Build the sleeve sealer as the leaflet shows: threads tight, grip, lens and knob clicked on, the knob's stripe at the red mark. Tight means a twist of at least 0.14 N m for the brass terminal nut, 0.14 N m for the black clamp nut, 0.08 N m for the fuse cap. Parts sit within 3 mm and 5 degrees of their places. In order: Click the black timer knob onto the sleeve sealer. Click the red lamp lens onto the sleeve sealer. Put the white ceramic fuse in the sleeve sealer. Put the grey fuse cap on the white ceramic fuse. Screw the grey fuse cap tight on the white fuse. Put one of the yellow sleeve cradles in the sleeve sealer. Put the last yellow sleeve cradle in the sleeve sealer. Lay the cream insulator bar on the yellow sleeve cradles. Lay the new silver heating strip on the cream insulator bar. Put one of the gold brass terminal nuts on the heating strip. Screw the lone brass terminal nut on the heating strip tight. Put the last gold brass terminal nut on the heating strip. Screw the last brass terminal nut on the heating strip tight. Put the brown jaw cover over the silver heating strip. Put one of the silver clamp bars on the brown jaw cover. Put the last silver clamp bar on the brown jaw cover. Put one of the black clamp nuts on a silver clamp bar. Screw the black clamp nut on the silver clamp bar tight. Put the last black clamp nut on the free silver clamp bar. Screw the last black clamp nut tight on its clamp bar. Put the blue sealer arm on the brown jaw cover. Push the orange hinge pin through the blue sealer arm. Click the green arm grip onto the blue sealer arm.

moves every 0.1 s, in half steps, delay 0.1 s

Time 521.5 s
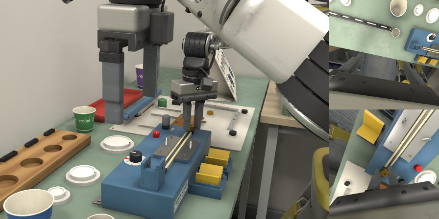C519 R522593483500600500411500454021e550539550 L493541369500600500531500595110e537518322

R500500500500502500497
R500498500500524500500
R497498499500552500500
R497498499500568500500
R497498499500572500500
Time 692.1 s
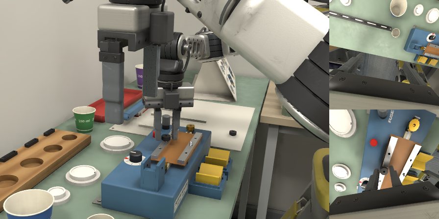C519 R505590459500600500596500527029e534545524 L493541369500600500531500595110e537518322

R500498500500410500500
R500500500500400500500
R500500500500398500500
R500500500500398500500
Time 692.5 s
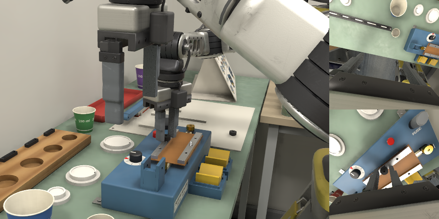C519 R505590459500600500557500582029e533542525 L493541369500600500531500595110e537518322

R498500501500398500500
R500500500500398500500
R500500500500398500500
R500500500500398500500
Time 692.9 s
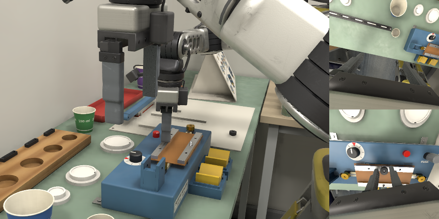C519 R505590459500600500485500599029e533539525 L493541369500600500531500595110e537518322

R500500500500398500500
R502500499500398500500
R502500499500398500500
R500500500500398500500
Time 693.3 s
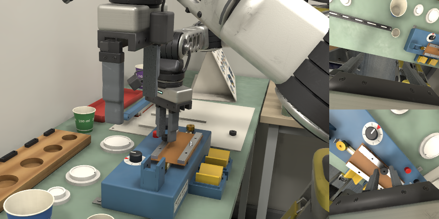C519 R505590459500600500428500569029e533537525 L493541369500600500531500595110e537518322

R498500501500398500500
R498500501500398500500
R500500500500398500500
R500500500500398500500
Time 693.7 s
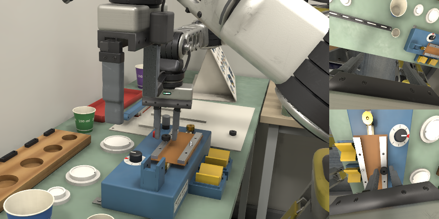C519 R505590459500600500400500492029e532535526 L493541369500600500531500595110e537518322

R500500500500400500500
R500500500500400500500
R500500500500398500500
R500500500500398500500
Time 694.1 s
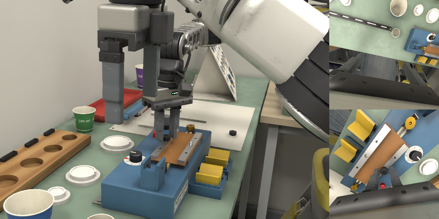C519 R505590459500600500432500427029e532533526 L493541369500600500531500595110e537518322

R500500500500398500500
R502500499500398500500
R502500499500398500500
R500500500500398500500
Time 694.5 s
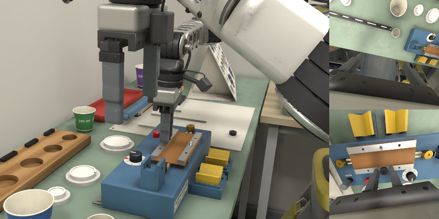C519 R505590459500600500491500400029e532533526 L493541369500600500531500595110e537518322

R498500501502398499500
R498500501502398499500
R500500500500420500500
R500500500500460500500
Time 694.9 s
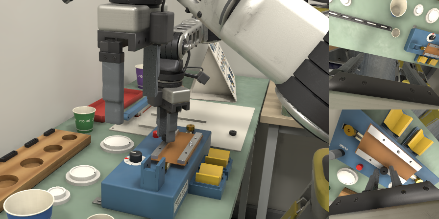C519 R505590459500600500564500423029e532531526 L493541369500600500531500595110e537518322

hold
hold
R500500500500502500490
hold
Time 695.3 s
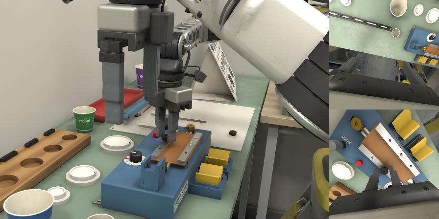C519 R505590459500600500567500426023e532531526 L493541369500600500531500595110e537518322

hold
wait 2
R500500500500500500497
R500500500500506500500
R500500500500544500500
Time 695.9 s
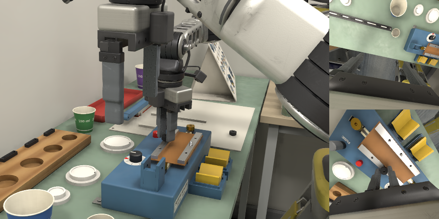C519 R505590459500600500567500425021e532531526 L493541369500600500531500595110e537518322

R500500500500586500500
R500500500500606500500
R500500500500608500500
R502500499500610500500
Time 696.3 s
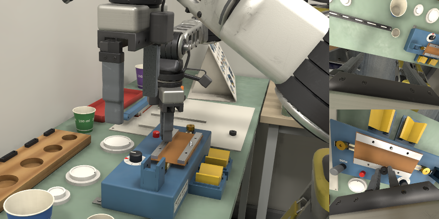C519 R505590459500600500512500401021e532532526 L493541369500600500531500595110e537518322

R502500499500610500500
R500500500500610500500
R500500500500610500500
R499500498500610500500
